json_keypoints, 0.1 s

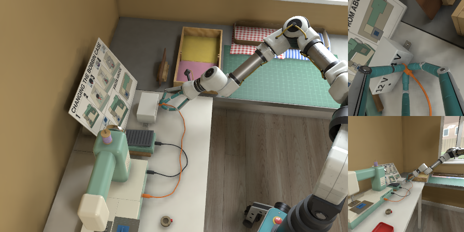R 772 -88 790, 66 33 -67, -60 -30 -74, 8, tips 0 -9 197, 10 5 199, -11 5 198. Base. Camera 198 714 1982, 33 -51 -79, -84 -55 1
{"arm": {"points": [691.8, -127.8, 870.6, 780.1, -83.6, 800.8, 763.1, -92.1, 779.8], "thumb": [0.0, -9.0, 197.3], "index": [9.6, 5.1, 199.0], "middle": [-10.7, 5.4, 198.5]}, "base": [0.0, 0.0, 0.000]}

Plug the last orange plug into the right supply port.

{"arm": {"points": [696.9, -125.7, 870.5, 784.5, -81.9, 799.9, 768.4, -90.0, 780.1], "thumb": [0.0, 2.3, 193.7], "index": [-13.4, -5.6, 188.0], "middle": [11.8, -4.7, 188.5]}, "base": [0.2, 0.0, 0.001]}
